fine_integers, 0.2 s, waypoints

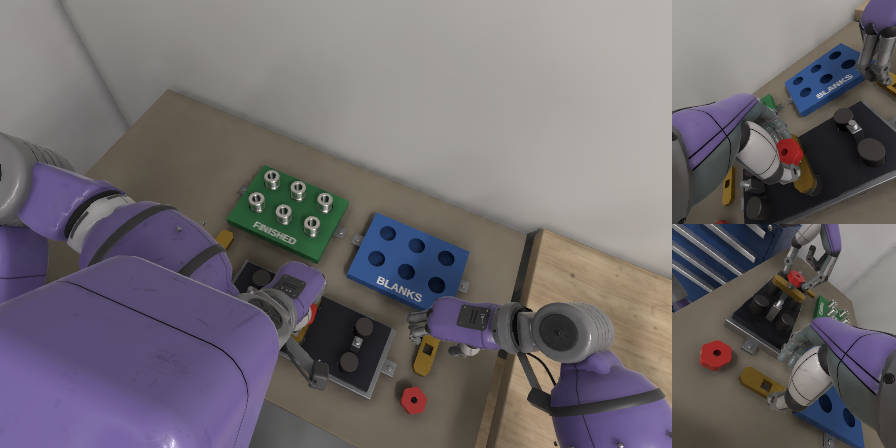R 481 -211 61, 0 0 -100, 0 100 0, 45, tips 15 17 124, 24 76 126, 6 77 125, -10 40 66. L 424 0 102, -1 0 -100, -100 -4 1, 36, tips 16 -21 125, 24 -71 125, 6 -71 126, -10 -41 66. Camera 262 -84 709, 46 15 -87, 42 -91 7
48083,-21063,6116,66,-31371,-50,4490,1518,1679,12421,2376,7645,12555,643,7692,12520,-992,4029,6561,42387,-16,10248,22564,-21772,-29,3572,1633,-2052,12507,2390,-7112,12516,577,-7136,12608,-985,-4052,6585

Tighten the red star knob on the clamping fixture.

48065,-21036,6132,68,-31371,-38,4498,1536,1686,12423,2373,7650,12552,640,7698,12517,-991,3974,6559,42311,8,10190,16319,-26800,-47,1812,1687,-4786,11653,2187,-6033,12230,577,-5967,12111,-985,-4052,6339
